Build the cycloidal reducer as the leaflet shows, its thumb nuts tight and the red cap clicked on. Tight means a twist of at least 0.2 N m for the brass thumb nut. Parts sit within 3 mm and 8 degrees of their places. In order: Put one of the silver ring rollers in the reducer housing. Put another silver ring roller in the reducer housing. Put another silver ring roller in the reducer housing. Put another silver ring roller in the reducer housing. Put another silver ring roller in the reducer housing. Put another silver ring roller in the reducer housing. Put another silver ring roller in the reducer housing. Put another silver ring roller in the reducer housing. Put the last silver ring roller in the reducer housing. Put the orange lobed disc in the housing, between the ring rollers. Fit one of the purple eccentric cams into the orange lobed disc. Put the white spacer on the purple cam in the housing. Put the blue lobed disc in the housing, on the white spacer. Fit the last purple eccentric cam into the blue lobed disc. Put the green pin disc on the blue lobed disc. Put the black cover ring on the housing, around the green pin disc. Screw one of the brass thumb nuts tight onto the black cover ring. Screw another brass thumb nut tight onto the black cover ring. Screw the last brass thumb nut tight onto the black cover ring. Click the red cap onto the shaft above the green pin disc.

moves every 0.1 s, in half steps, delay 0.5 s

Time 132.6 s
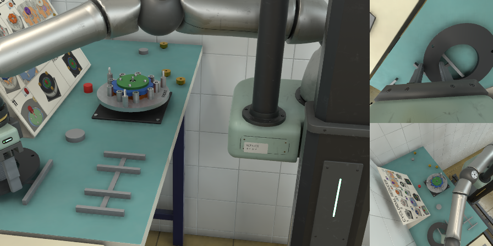C530 R420656451512599499431509572040e489584500

R510444507
R536446522502502501500
R563458542500504503500e515430604
R584470561500506503500e529428627
R596474572500508503500e542426624
R597476581500508503500e553428615
R592478584500506503500e561432601
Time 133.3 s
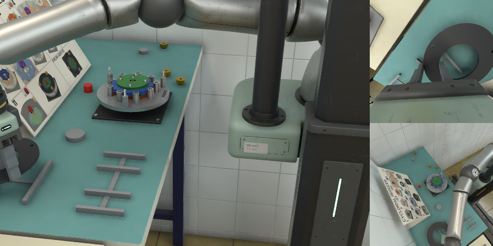C530 R421648452512599498431509572040e490579502

R587478588503506502500e569438592
R581476591503508502500e573444585
R575478597500508503500
R570478600500506503500
R565478607500506503500e593456573
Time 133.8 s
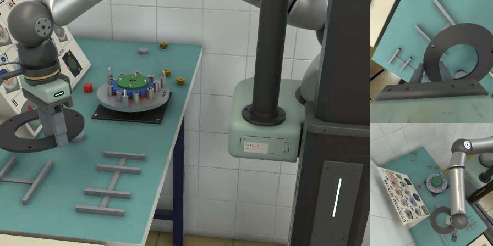C530 R443639469508600498435506576040e499559533

R558476609502508504500e597466568
R552478614502508504500
R547480613500506503500
R536494595500506503500e578490543
R524512571
